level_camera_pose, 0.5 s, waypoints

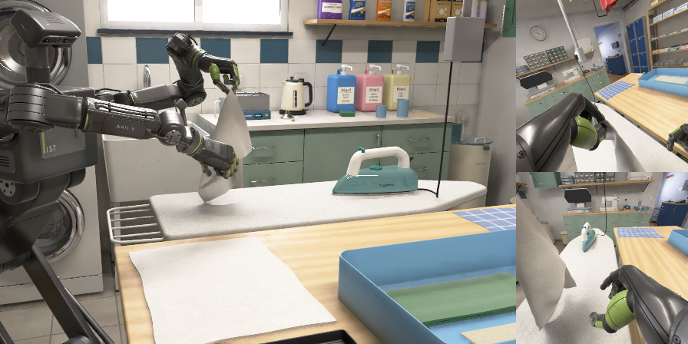R -95 326 1325, 1 78 63, 100 -5 4, 30, tips 15 15 124, 15 78 126, 6 44 74, -10 40 66, -21 39 60. L -74 134 1493, 33 86 -39, -93 36 0, 0, tips 11 -42 122, 19 -50 123, 7 -45 63, -10 -43 56, -22 -42 51. Camera 462, 0 24 97, 100 -1 0
R476582581501578563600495504030t500500500i500500500m500500500r500500500l500500500 L482534623533586461407536500000t500500500i500500500m500500500r500500500l500500500

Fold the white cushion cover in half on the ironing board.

R476581582501577564600500498030i500500499m500500499 L482532623535585460408538501000t506487496i501511495l500501501
